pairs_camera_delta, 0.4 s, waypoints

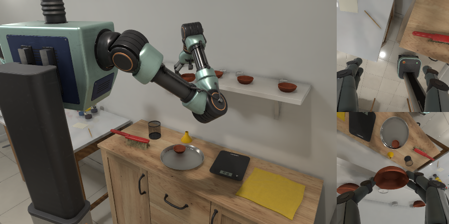R 90 -169 1140, 0 61 79, -100 5 -4, 63, tips 0 -44 145, 12 34 146, -12 38 146. L -498 -45 1440, 2 91 42, 94 13 -33, 126, tips 0 75 145, 12 -74 147, -12 -74 147. Base. Camera 834, -2 -90 -43

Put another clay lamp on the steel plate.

R: position x=+15 y=+130 z=+72 rotation rx=-3.6 ry=+18.8 rz=+9.7 grip=-15 thumb thumb_x=+0 thumb_y=+11 thumb_z=-1 index index_x=+0 index_y=-9 index_z=-2 middle middle_x=+0 middle_y=-8 middle_z=-1 | L: position x=+0 y=+0 z=+1 | base forward=+0 left=+0 turn_left=+0.0
